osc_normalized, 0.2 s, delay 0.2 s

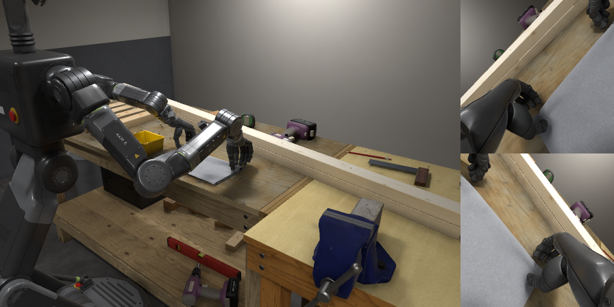R 448 -445 920, 0 1 -100, 95 31 0, 34, tips 15 22 124, 21 71 125, 4 71 125, -12 72 122, -28 74 109. L 453 -185 920, 0 0 -100, -95 32 0, 33, tips 15 -23 124, 21 -71 125, 4 -71 125, -13 -71 121, -28 -74 109. Camera -490 -1189 1483, 71 58 -40, 63 -78 -1

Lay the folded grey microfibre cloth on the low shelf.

[0.000, 0.000, 0.000, 0.000, 0.000, 0.000, 0.44, -0.003, 0.029, 0.000, 0.001, -0.020, 0.001, 0.000, -0.032, 0.000, 0.000, -0.032, 0.000, -0.001, -0.027, 0.001, 0.000, 0.000, 0.000, 0.000, 0.000, 0.000, 0.44, 0.000, -0.022, 0.000, 0.000, 0.019, 0.000, 0.000, 0.027, 0.001, 0.000, 0.032, 0.000, 0.001, 0.033, 0.000]
